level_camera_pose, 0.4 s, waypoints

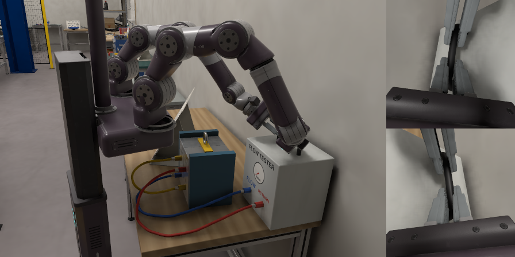R 334 396 916, 34 49 81, 63 -75 19, 14. L 315 394 973, 73 49 -48, -63 76 -19, 14. Base. Camera 674, 1 37 93, 100 -2 0
R584599479534549581563425519014 L579599493573549452437576481014 B500500500

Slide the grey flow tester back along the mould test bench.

R585597482535547581562424518000 L581597496573549452438576482000 B501500500
